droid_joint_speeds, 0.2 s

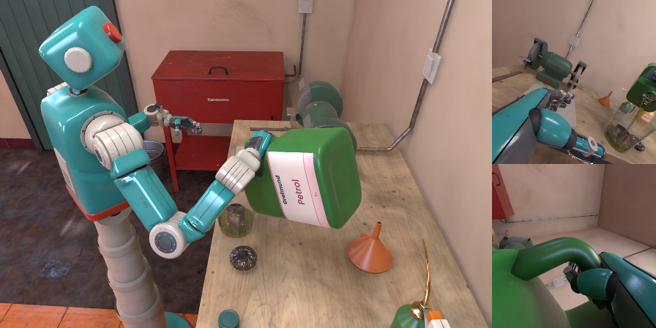R joints 3 35 50 119 88 -65 -55, 322 -317 1203, 85 2 -53, 44 52 73, 0, tips 24 43 67, 13 23 47, 3 22 47, -6 19 44, -14 19 44. L joints 13 23 -3 92 104 -67 8, 332 71 1061, -28 -95 -12, -96 28 -3, 63, tips 10 8 81, 14 -69 82, 3 -70 83, -8 -70 80, -19 -69 68. Torso joints 491. Camera -166 -793 1657, 52 61 -60, 75 -66 -1

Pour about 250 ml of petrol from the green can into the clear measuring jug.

[0.00, -0.01, 0.00, 0.00, 0.00, 0.00, 0.00, 1.00, 0.000, 0.000, 0.000, 0.000, 0.000, 0.000, 0.000, 0.000, 0.000, 0.000, 0.000, 0.000, 0.000, 0.000, 0.000, 0.00, 0.00, 0.00, 0.00, 0.00, 0.00, 0.00, 0.00, 0.000, 0.000, 0.000, 0.000, 0.000, 0.000, 0.000, 0.000, 0.000, 0.000, 0.000, 0.000, 0.000, 0.000, 0.000, 0.000]
